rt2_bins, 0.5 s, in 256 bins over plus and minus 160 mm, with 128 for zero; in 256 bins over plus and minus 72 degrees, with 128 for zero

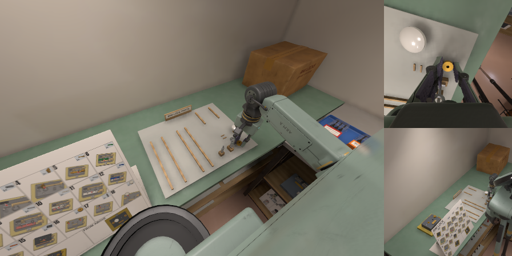R 437 -410 37, 0 -1 -100, -97 -25 0, 23. Base. Head -30 48. Camera 224 -40 534, 58 -34 -74, -50 -87 0

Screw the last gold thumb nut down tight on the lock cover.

0 161 134 166 129 129 131 225 128 128 128 128 128
